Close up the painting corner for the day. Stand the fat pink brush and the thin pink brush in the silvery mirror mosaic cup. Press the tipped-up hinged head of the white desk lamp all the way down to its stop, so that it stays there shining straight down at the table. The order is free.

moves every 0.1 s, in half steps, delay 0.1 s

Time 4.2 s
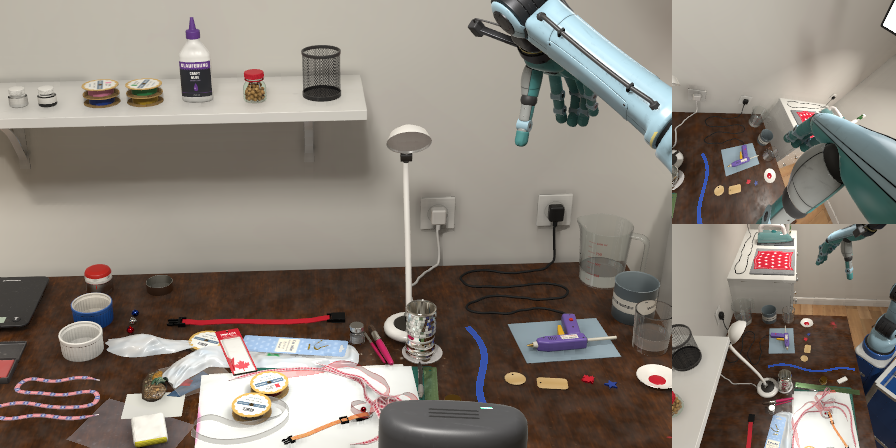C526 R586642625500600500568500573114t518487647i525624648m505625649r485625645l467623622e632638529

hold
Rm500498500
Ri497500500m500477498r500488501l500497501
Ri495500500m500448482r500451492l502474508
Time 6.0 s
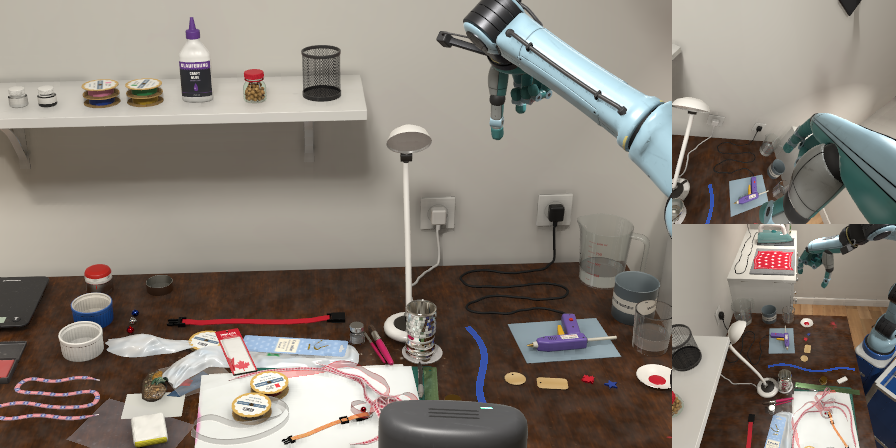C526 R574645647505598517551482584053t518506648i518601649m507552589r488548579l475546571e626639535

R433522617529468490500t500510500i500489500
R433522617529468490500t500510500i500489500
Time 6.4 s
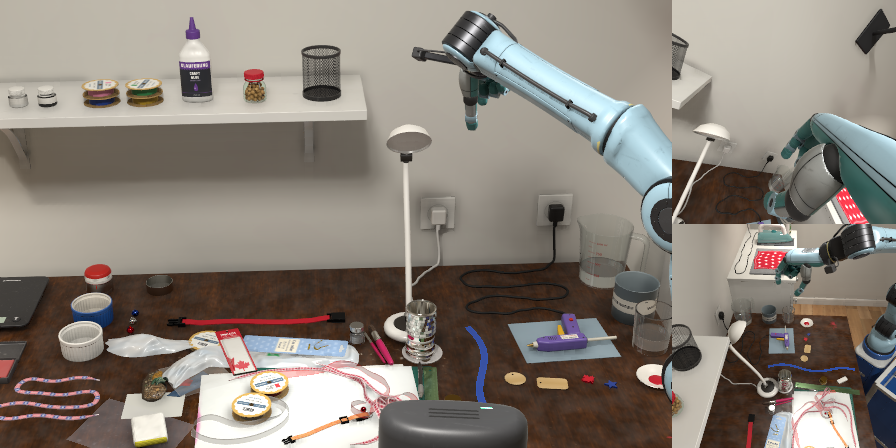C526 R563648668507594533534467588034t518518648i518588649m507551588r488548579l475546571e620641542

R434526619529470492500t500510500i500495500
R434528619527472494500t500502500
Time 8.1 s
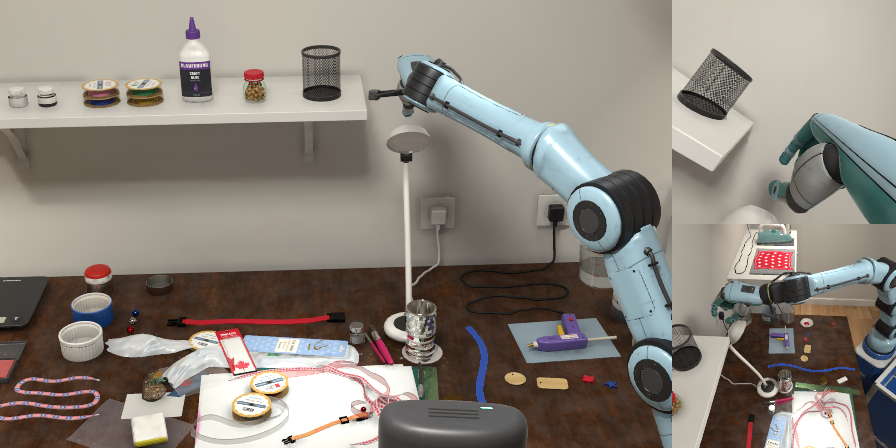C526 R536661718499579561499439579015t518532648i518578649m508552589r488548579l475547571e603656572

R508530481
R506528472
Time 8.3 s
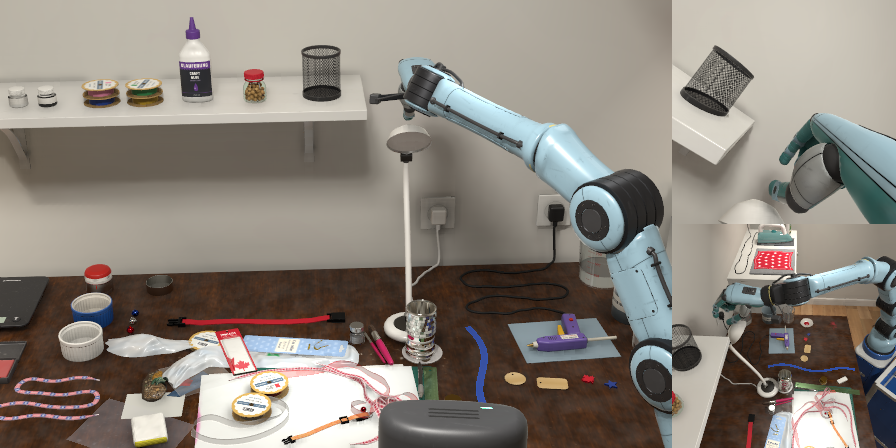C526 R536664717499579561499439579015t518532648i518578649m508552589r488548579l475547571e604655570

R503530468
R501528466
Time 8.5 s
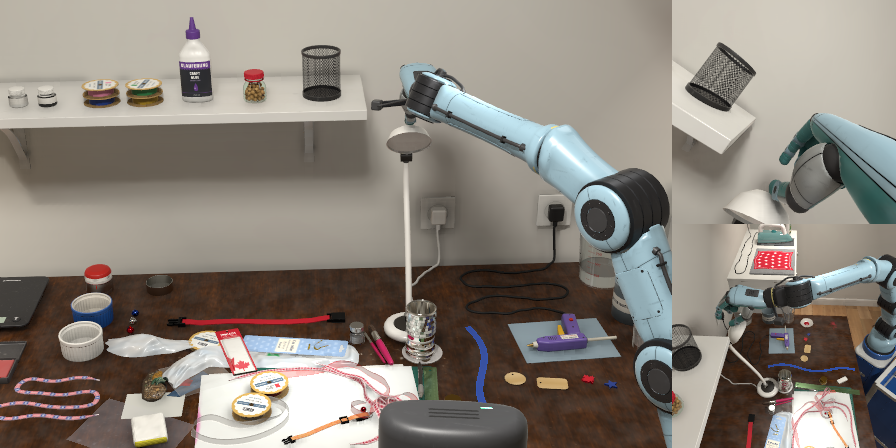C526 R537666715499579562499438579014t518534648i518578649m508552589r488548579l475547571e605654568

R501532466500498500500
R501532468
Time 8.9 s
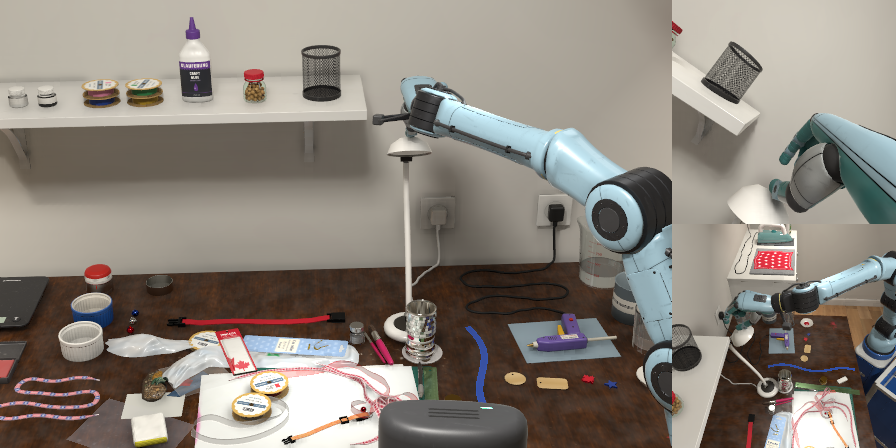C526 R537671709499578562499438578013t518534648i518578649m508552589r488548579l475547571e608651563

R501528482t500497501
R499520490
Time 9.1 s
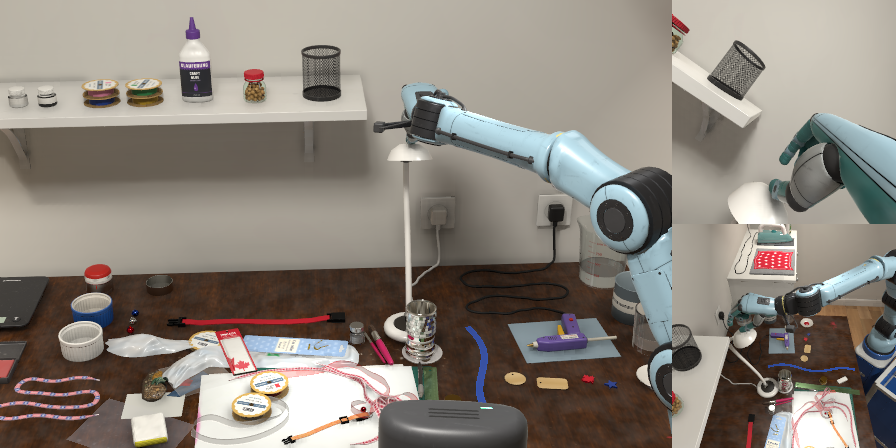C526 R537673707499578562499438578014t518534648i518578649m508552589r488548579l475547571e609650561

hold
hold
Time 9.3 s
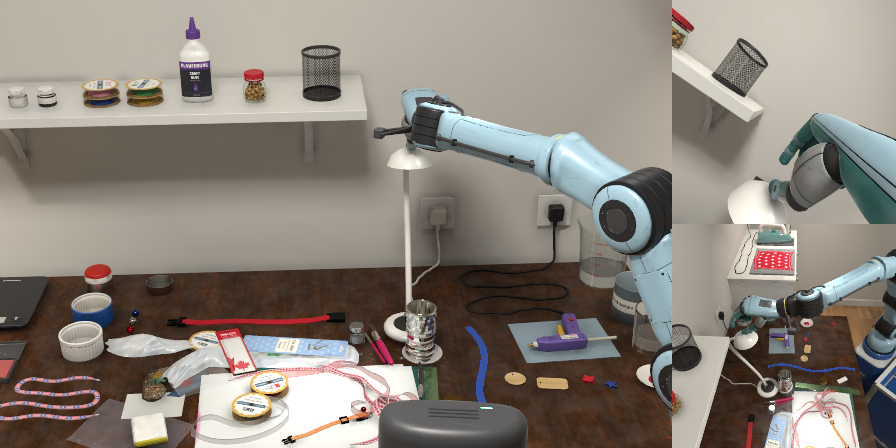C526 R537676706499579562499438579014t518533648i518578649m508552589r488548579l475547571e609650560

hold
R500500500
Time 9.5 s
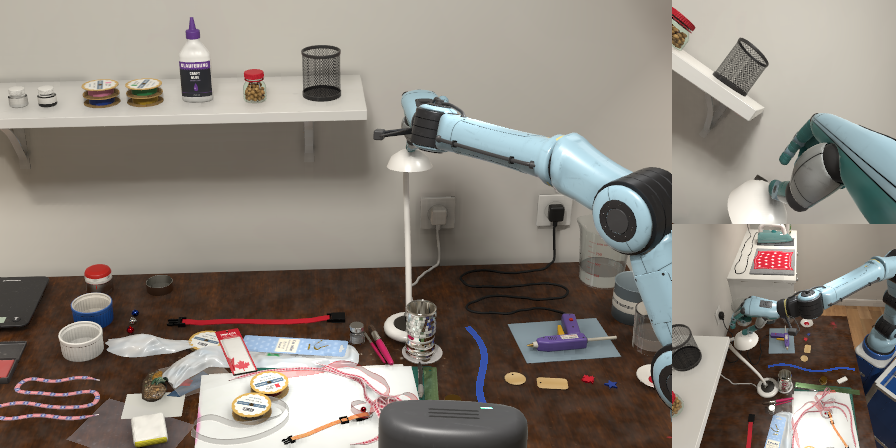C526 R537676706499579562499438579014t518533648i518578649m508552589r488548579l475547571e609650560

hold
R500502500t500498500
R500506500
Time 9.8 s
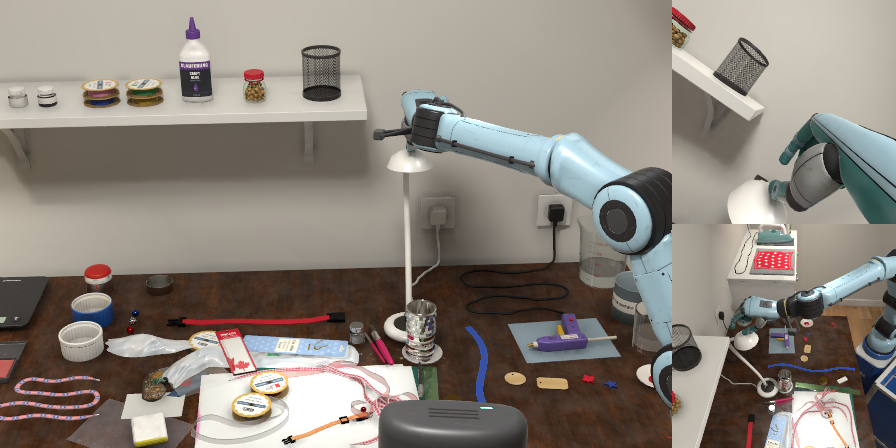C526 R537676706499579562499438579015t518533648i518578649m508552589r488548579l475547571e609650560

R500510498500502500500
R500512498t500498500
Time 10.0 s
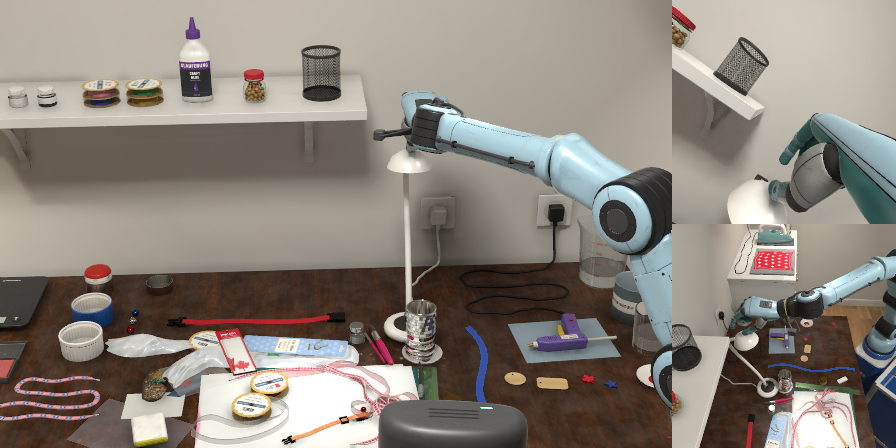C526 R537676705499579562499438579015t518532648i518578649m508552589r488548579l475547571e609650560

R500514498
R500514498
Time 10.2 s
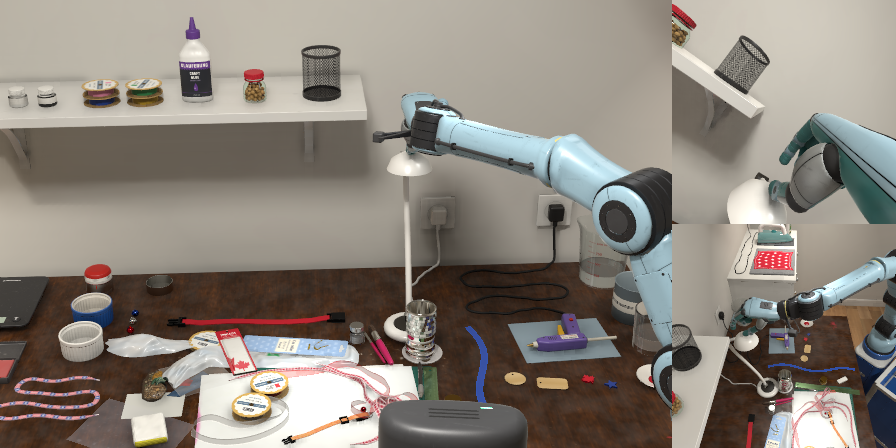C526 R537677705499579562499438579015t518532648i518578649m508552589r488548579l475547571e609650560

R500514498
R500514498
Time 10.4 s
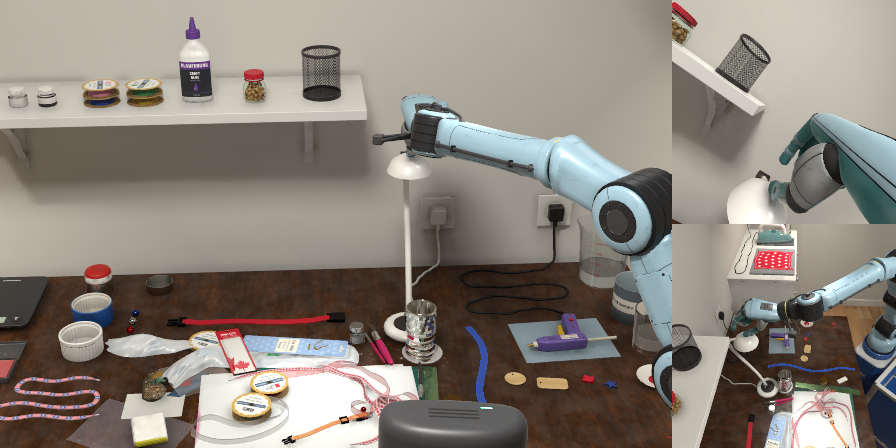C526 R537678705499579562499438579015t518533648i518578649m508552589r488548579l475547571e609650560

R500516498
R500518498t500496501
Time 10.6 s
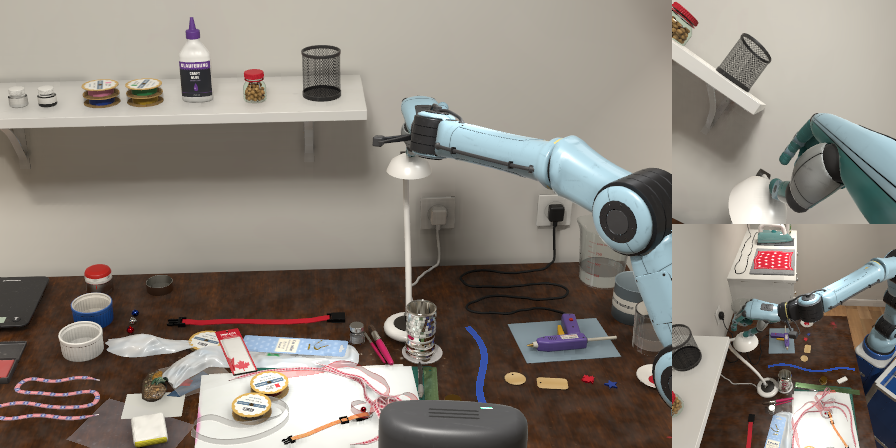C526 R537679705499579562499438579012t518535647i518578649m508552589r488548579l475547571e609650560

R500498502t500493501
Rt500491502
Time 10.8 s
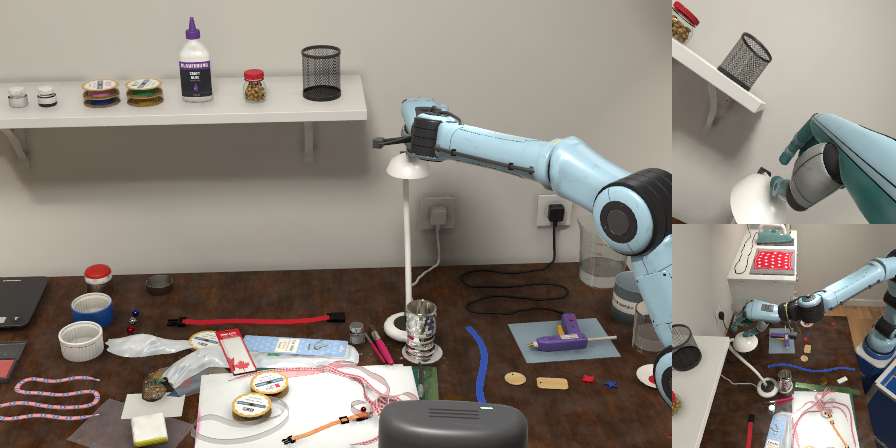C526 R537680705499579562499438579009t519538646i518578649m508552589r488548579l475547571e609650559

Rt499489502
hold
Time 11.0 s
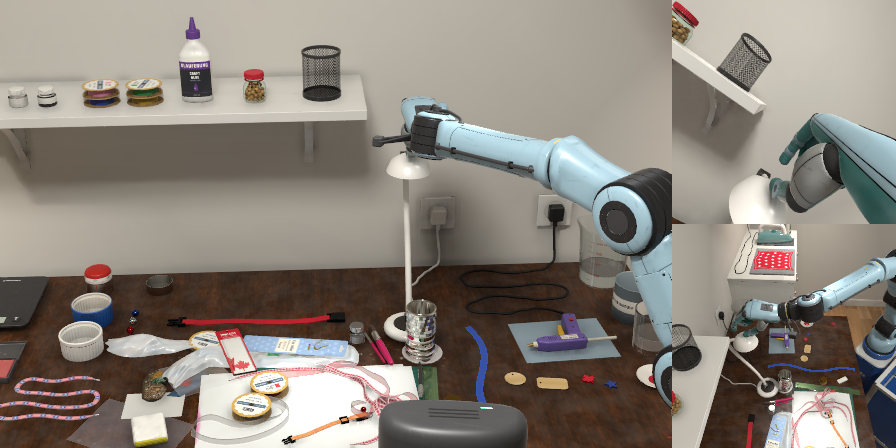C526 R537679705499579562499438579013t518534647i518578649m508552589r488548579l475547571e609650560

Rt500492501
hold
R500492494500502500500t500493502
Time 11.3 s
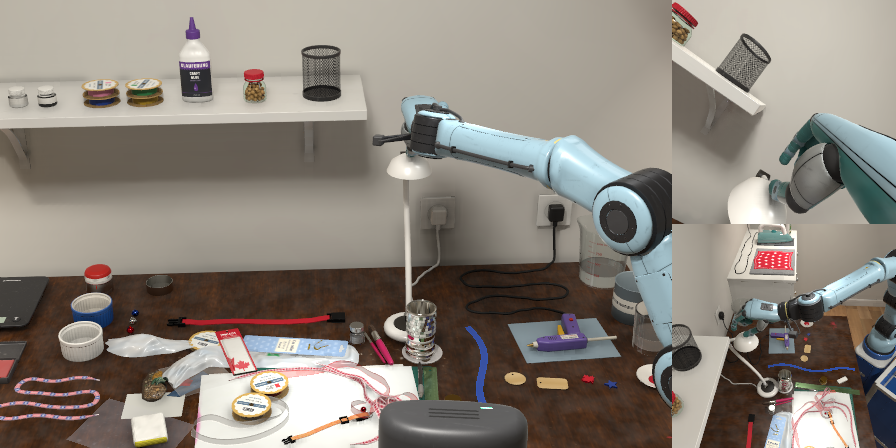C526 R537679705499579562499438579014t518533648i518578649m508552589r488548579l475547571e609650560

R500470480498504502500
R496454454494512504500
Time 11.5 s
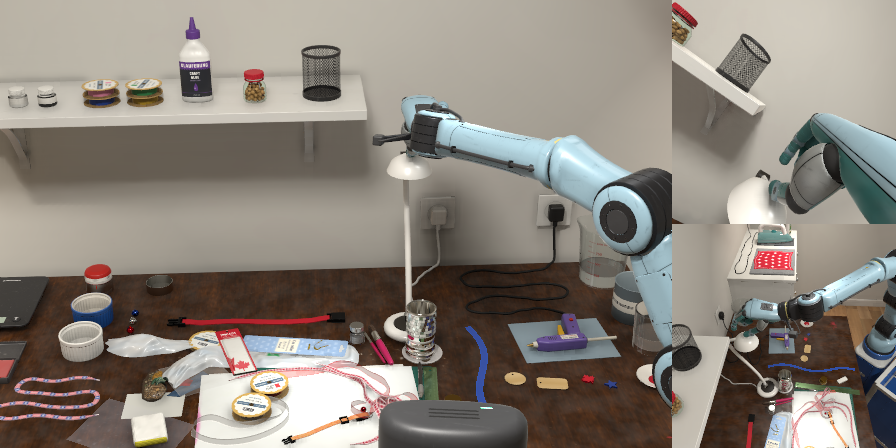C526 R537678705499579562499438579016t518532648i518578649m508552589r488548579l475547571e609650560

R492446423489522507500t499500500
R490458403485532511500t500505499
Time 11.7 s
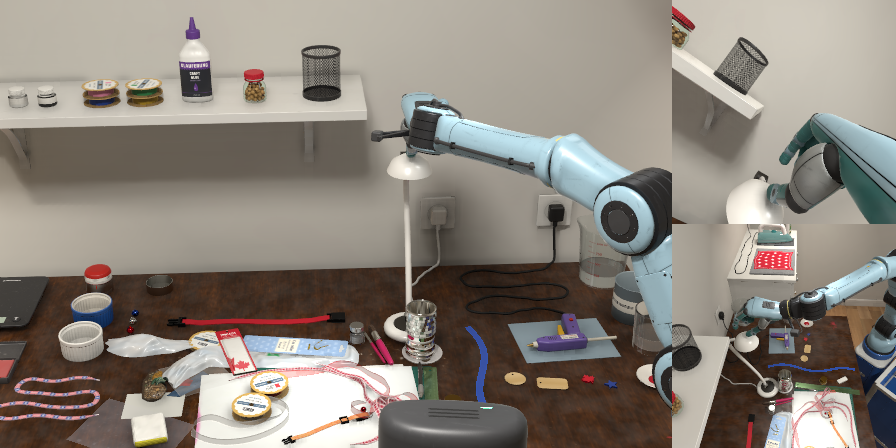C526 R537675702500579561502439579021t518527649i518578649m508552589r488548579l475547571e609649558

R486476395483538513500t500506499
R484494398481540513500
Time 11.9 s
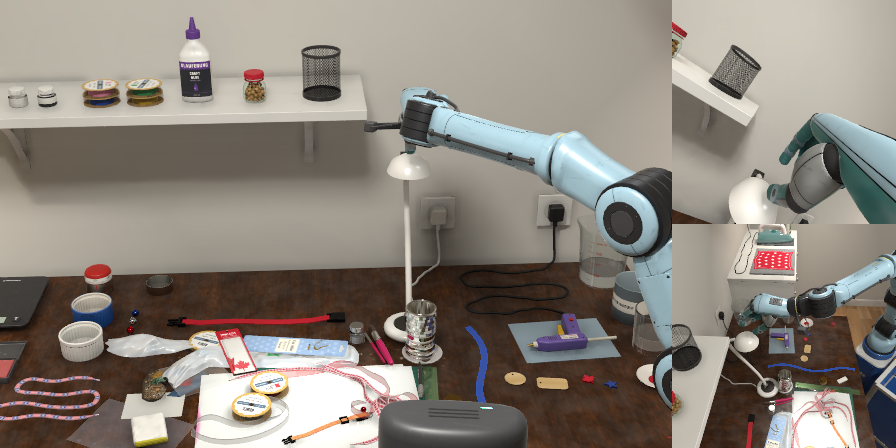C526 R536671694502582558510442581019t517528649i518578649m508552589r488548579l475547571e608648555

R477508406481542513500
R472514418479542512500
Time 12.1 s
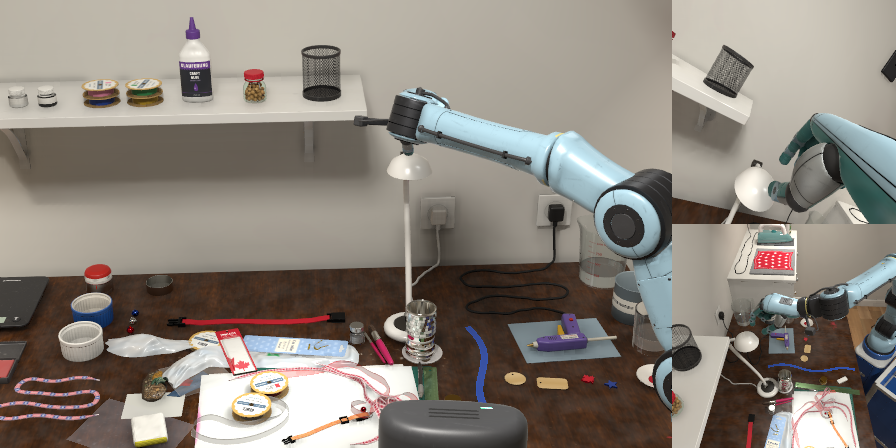C526 R535670685505584553522447582016t518532648i518578649m508552589r488548579l475547571e607648552

R465522429479542512500
R461530441479540512500
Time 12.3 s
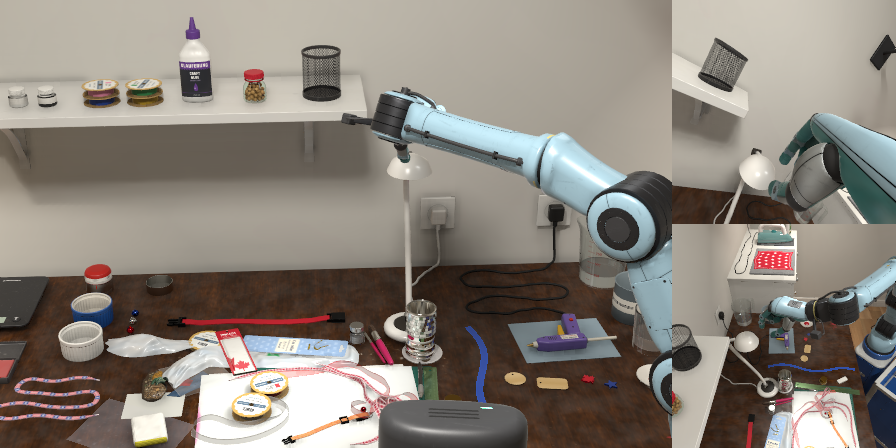C526 R533671678508587548534452581015t518532648i518578649m508552589r488548579l475547571e603649552

R454538450479542512500
R451550460479542512500
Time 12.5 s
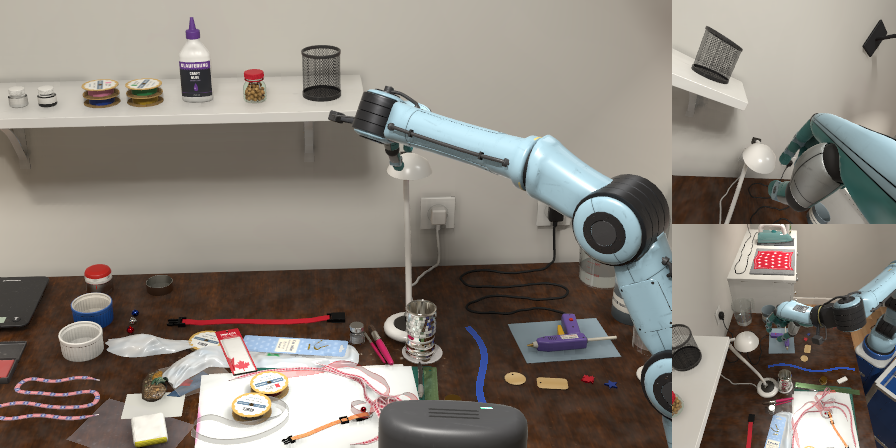C526 R530674672509590542545459579015t518532648i518578649m508552589r488548579l475547571e598651554

R454566470479542512500
R460588479479540512500
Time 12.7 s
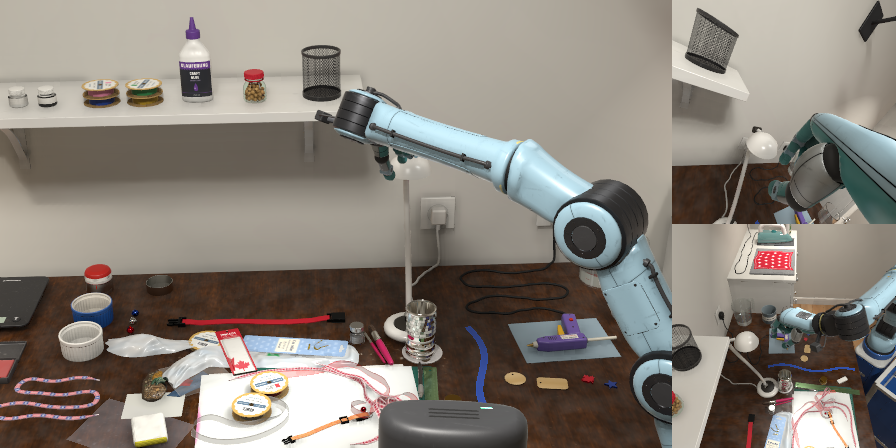C526 R526677668510593536556465575015t518532648i518578649m508552589r488548579l475547571e592654557

R467606487481540513500
R475620492481540513500
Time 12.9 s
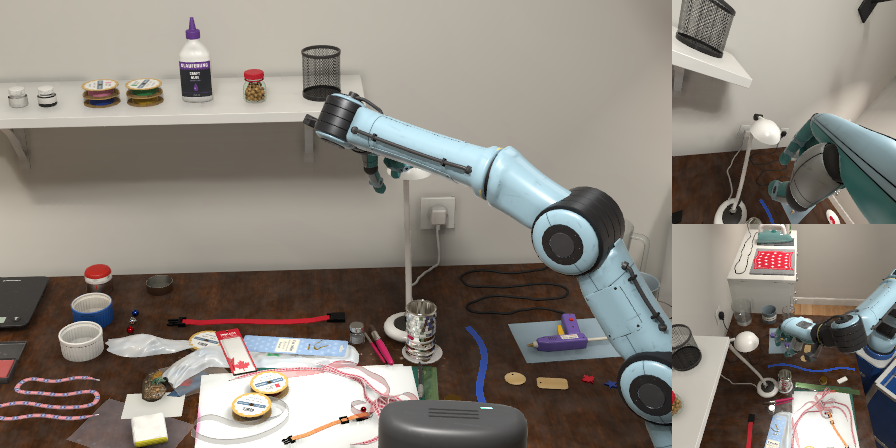C526 R523684666510595529566472570015t518532648i518578649m508552589r488548579l475547571e585659560

R480628496481538513500
R486632499481536511500
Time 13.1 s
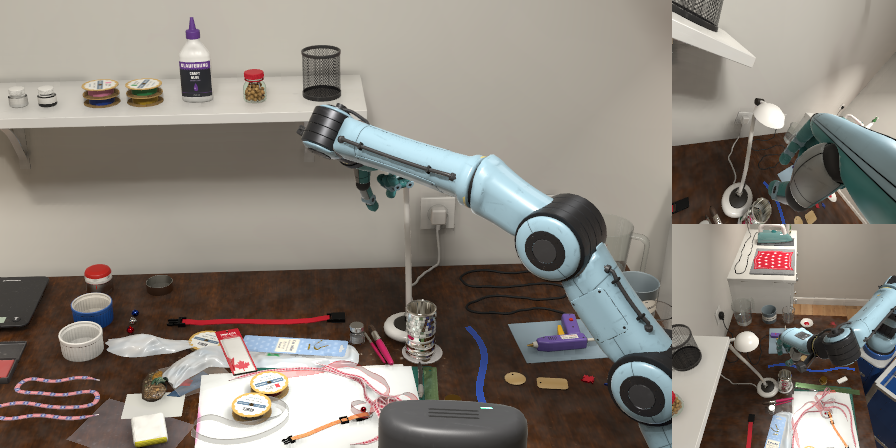C526 R520694664509597523575478563015t518532648i518578649m508552589r488548579l475547571e581663564

R490634503483534511500
R494636506483534511500
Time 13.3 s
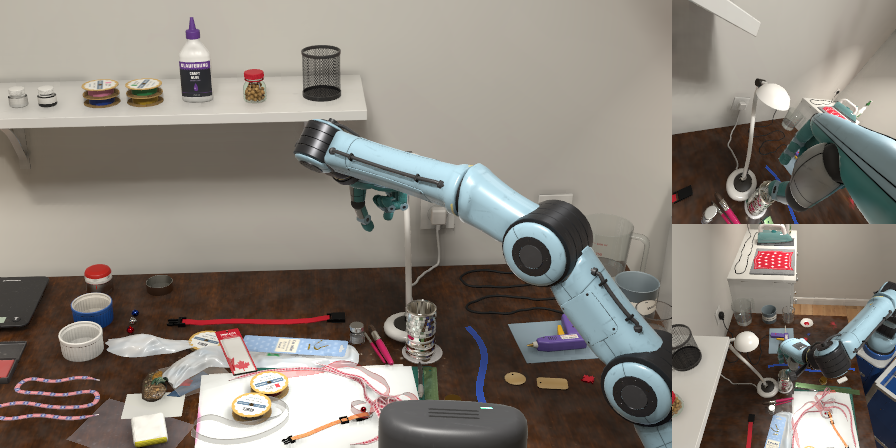C526 R519705664508598517582484555015t518532648i518578649m508552589r488548579l475547571e577667568

R498634506485532511500
R498632506485530509500
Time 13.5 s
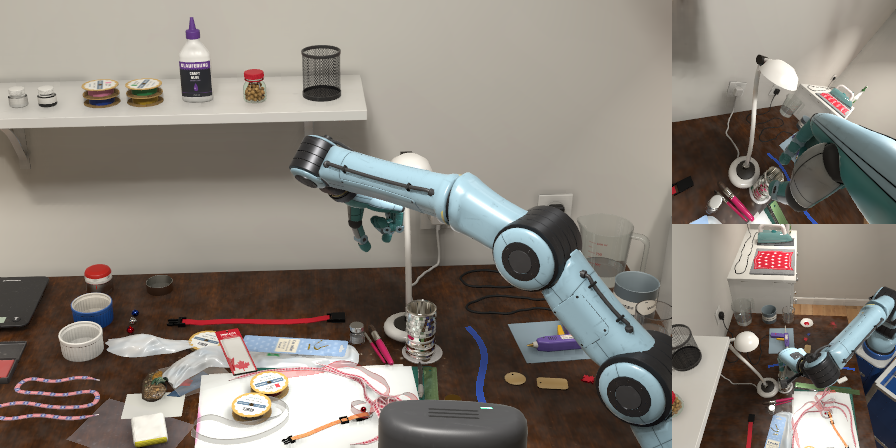C526 R518717664506599512587489547015t518532648i518578649m508552589r488548579l475547571e575671571

R500628506485528509500
R500614506487524509500
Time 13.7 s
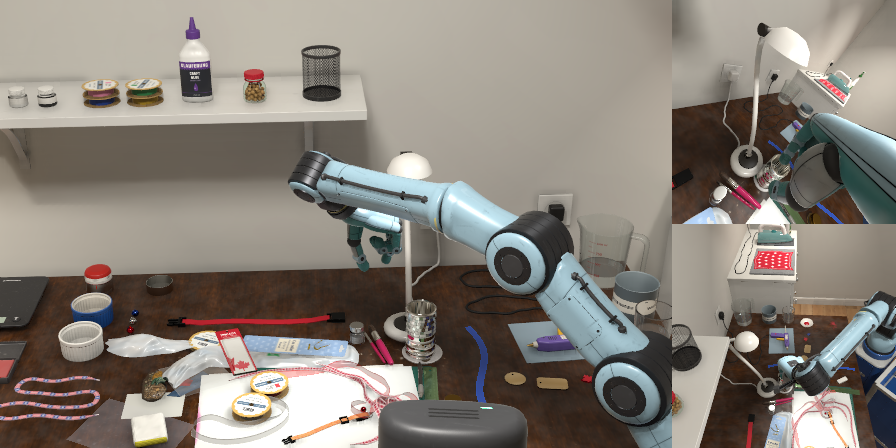C526 R518728664504600507592493540015t518532648i518578649m508552589r488548579l475547571e573675575

R502594504489520507500
R502564504494514506500
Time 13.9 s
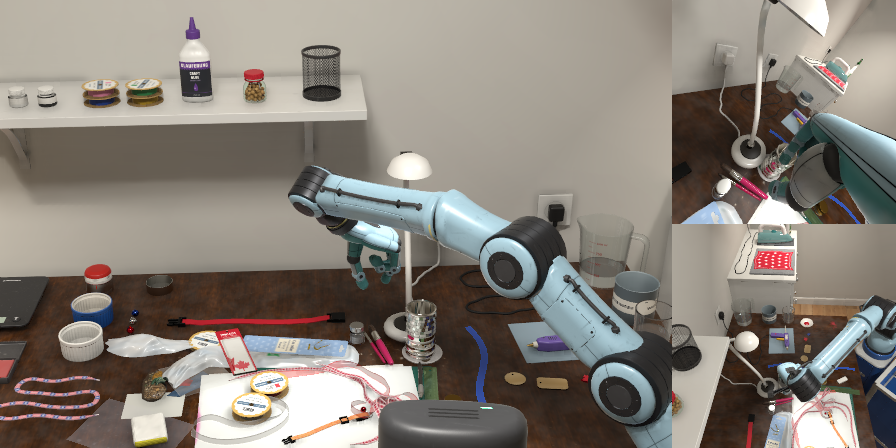C526 R517739665502600503595497533015t518532648i518578649m508552589r488548579l475547571e571679578

hold
hold
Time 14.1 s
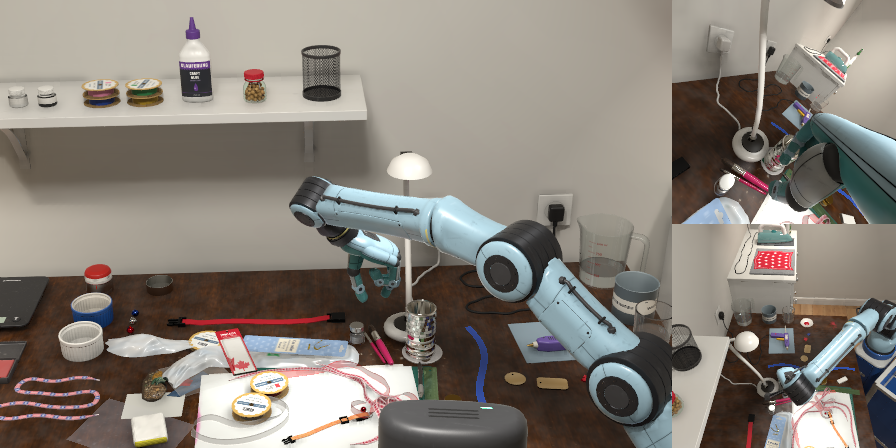C526 R517746665501600501596499528015t518532648i518578649m508552589r488548579l475547571e571681580

R500502500
hold
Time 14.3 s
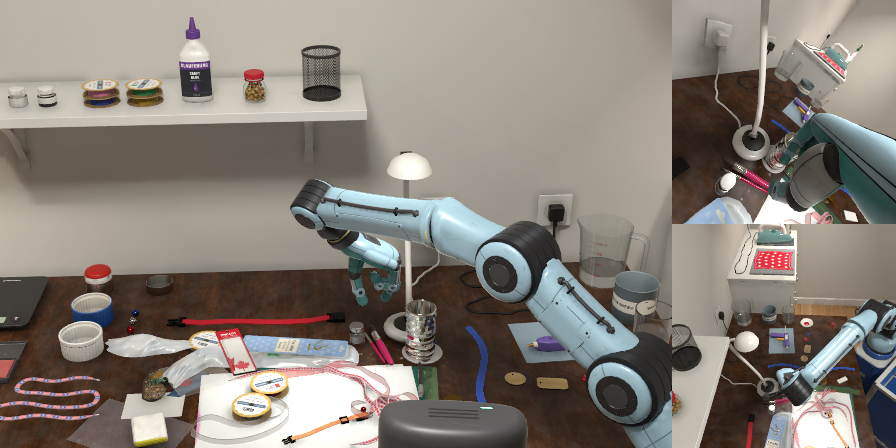C526 R517747665500600500596500527015t518532648i518578649m508552589r488548579l475547571e570682581

hold
R502514506
R503528516
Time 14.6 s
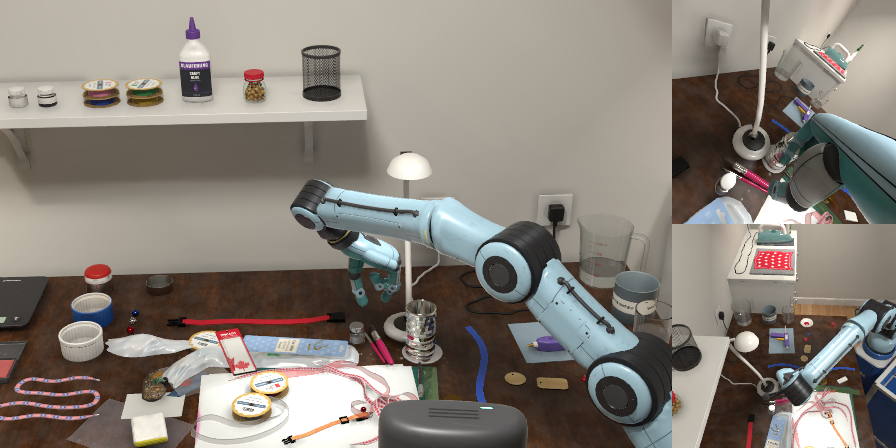C526 R517747665500600500596500527015t518532648i518578649m508552589r488548579l475547571e570682581

R504548526498502500500
R504560530
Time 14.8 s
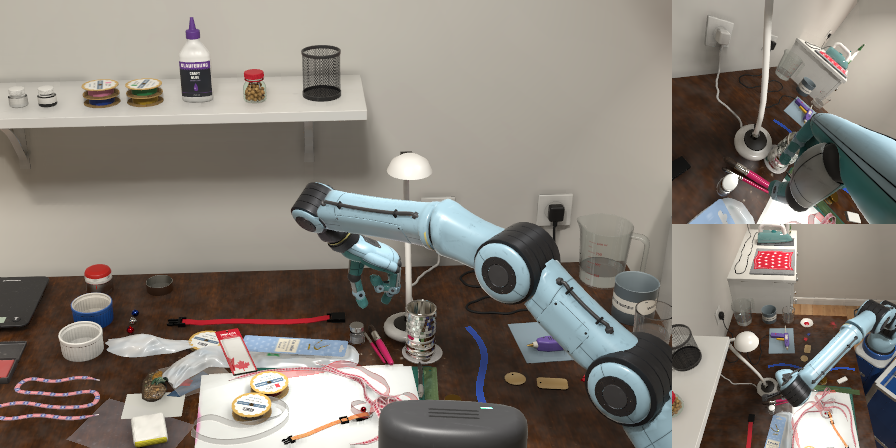C526 R518750667500600500596500527015t518532648i518578649m508552589r488548579l475547571e570683582

R506574531500502500500
R508584529
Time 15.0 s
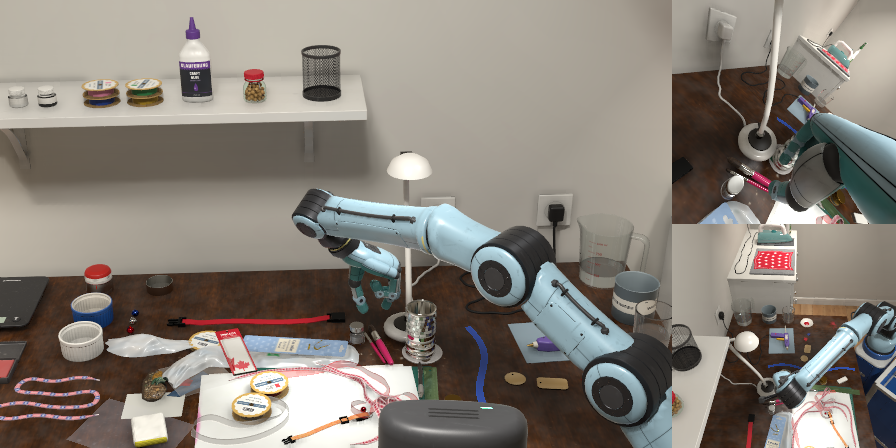C526 R518755669500600499597500526015t518532648i518578649m508552589r488548579l475547571e569686584

R509586519
R507582511
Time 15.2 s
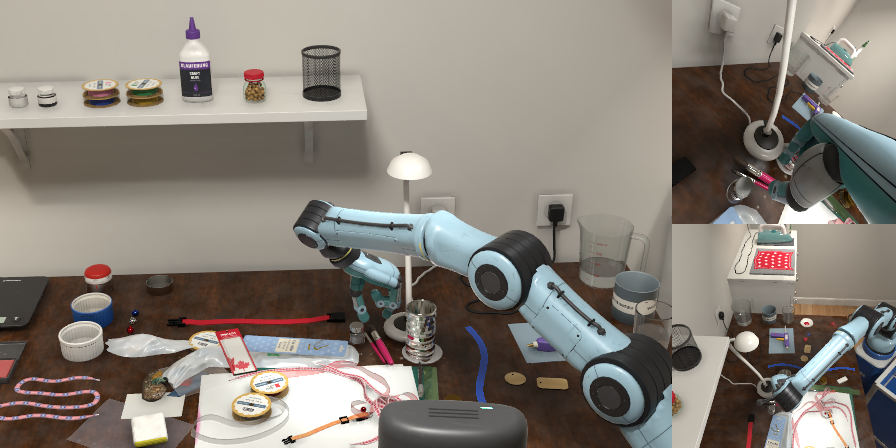C526 R519763672500600500597500526015t518532648i518578649m508552589r488548579l475547571e569689586

R504570502
R504560500
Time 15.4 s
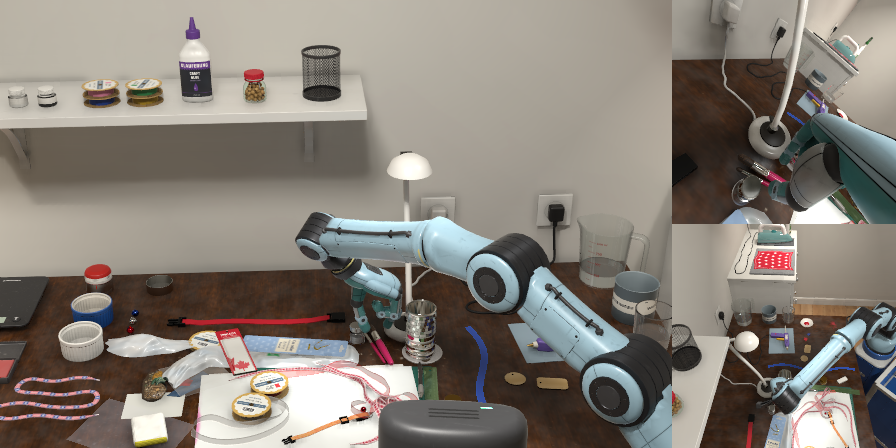C526 R519770673500600500597500526015t518532648i518578649m508552589r488548579l475547571e568691587

R502544500
R502534500
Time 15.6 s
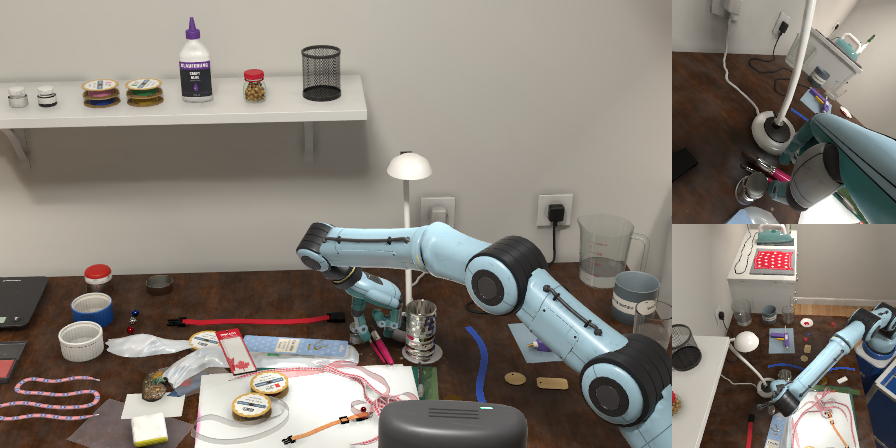C526 R519774673500600500597500526015t518532648i518578649m508552589r488548579l475547571e568692588

R500520500
hold
